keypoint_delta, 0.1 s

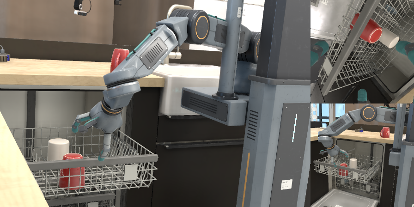R -148 319 1181, -29 74 60, -32 -67 67, 118, tips 0 -67 147, 58 33 147, -58 33 147. Camera 514, 1 17 99, 100 -8 0

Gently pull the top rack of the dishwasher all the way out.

R505479487502504497500497503t500500500i500500500m500500500
